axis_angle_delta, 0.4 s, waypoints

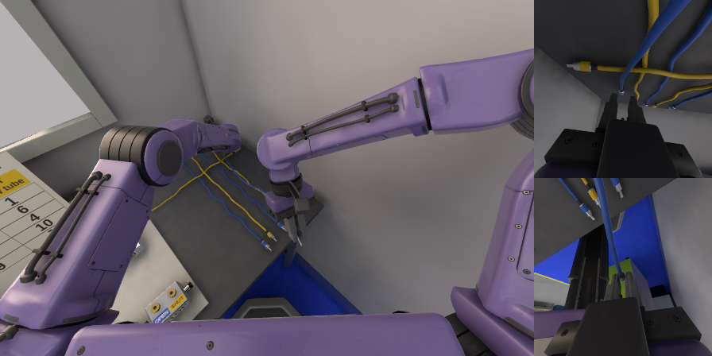R 299 -80 1027, -47 -21 -86, 41 -91 0, 11. L 733 184 906, 60 36 -71, -51 86 0, 21. Base. Camera 124 -3 1487, 60 -2 -80, -3 -100 0

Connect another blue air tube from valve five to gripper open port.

right position: 0.1 0.0 0.0; gripper: 0.0
left position: 3.5 1.8 -3.0; rotation: 0.01 -0.04 1.00 4.6
base: 0.0 0.0 0.0
